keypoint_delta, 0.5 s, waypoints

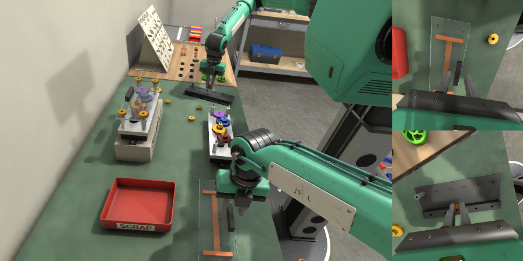R 118 498 986, 0 100 0, 95 0 -30, 12. L 144 495 321, 0 100 0, 100 0 -2, 34. Base. Camera 552, 6 62 78, 99 -10 0

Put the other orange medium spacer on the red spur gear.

R505449454512500498488500502 L500500500 B500500500
